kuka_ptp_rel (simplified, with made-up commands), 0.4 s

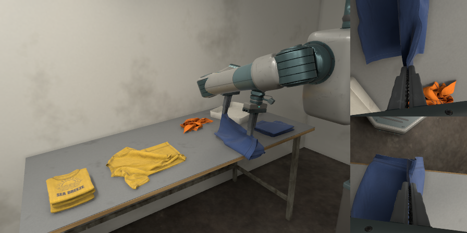R joints 85 17 -111 114 -107 60 -80, 466 37 106, 0 21 -98, -3 98 21, 3. L joints 73 9 -79 75 59 -95 64, 708 15 158, 17 12 -98, -3 99 12, 3. Torso joints 811. Base. Camera -430 899 665, 85 -40 -34, -45 -89 -8

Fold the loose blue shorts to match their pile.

R: PTP_REL {A1 -1.99, A2 5.10, A3 -1.08, A4 1.57, A5 -3.24, A6 -3.33, A7 -2.46}
R: GRIP(0.3)
L: PTP_REL {A1 -1.02, A2 -6.07, A3 -3.01, A4 -6.34, A5 -2.64, A6 3.00, A7 0.92}
L: GRIP(4.1)
